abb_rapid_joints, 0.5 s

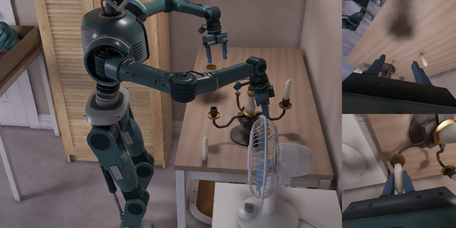R joints 86 31 -88 69 -103 78 -138, 628 -206 1032, 26 -1 -97, 5 100 0, 21. L joints 77 64 -78 111 89 -78 -13, 451 254 1043, 13 -22 -97, 85 53 0, 72. Torso joints 485. Base. Camera 398 -1610 1940, -8 84 -54, 100 7 -3
T_ROB_R: MoveAbsJ [85.7,31.0,-87.6,68.9,-103.3,77.7,-138.0], vmax, fine, tool0;
T_ROB_R: g_MoveTo 21.1;
T_ROB_L: MoveAbsJ [77.2,64.3,-77.6,110.5,88.7,-78.2,-12.8], vmax, fine, tool0;
T_ROB_L: g_MoveTo 72.1;
Set_torso [485.2];
Set_base [0.0,0.0,0.0];

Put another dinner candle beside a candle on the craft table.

T_ROB_R: MoveAbsJ [88.3,30.9,-86.7,69.0,-102.0,80.6,-138.3], vmax, fine, tool0;
T_ROB_R: g_MoveTo 18.2;
Set_base [0.1,0.1,0.0];
